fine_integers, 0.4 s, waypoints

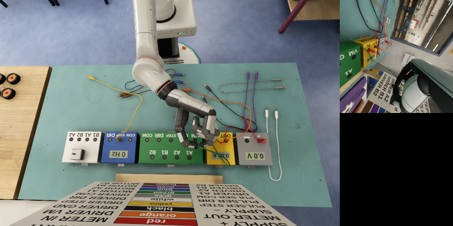R 837 93 224, 95 0 -31, 1 100 1, 0, tips 25 55 154, 27 79 156, 10 64 89, -15 61 80, -31 60 72. Base. Camera 896 23 774, -32 -2 -95, 7 100 -5
83675,9295,22364,156,18862,72,0,2500,5481,15448,2665,7924,15641,951,6397,8899,-1464,6105,7951,-3140,5986,7245,0,0,0

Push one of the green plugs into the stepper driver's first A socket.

84359,7433,15993,120,18964,119,16,2515,5982,15227,2733,7502,15413,949,6403,8929,-1411,6057,8013,-3072,5985,7239,-1,-86,0
